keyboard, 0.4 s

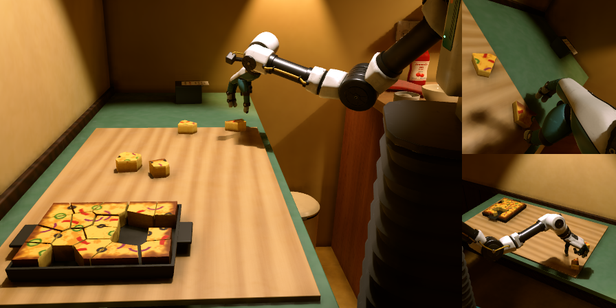R 30 342 1338, 0 100 0, -51 0 86, 64, tips 15 7 125, 24 86 125, 7 87 125, -10 40 66, -21 39 60. Base. Camera 439, 0 36 93, 100 -1 0

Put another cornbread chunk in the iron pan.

> f1 w1
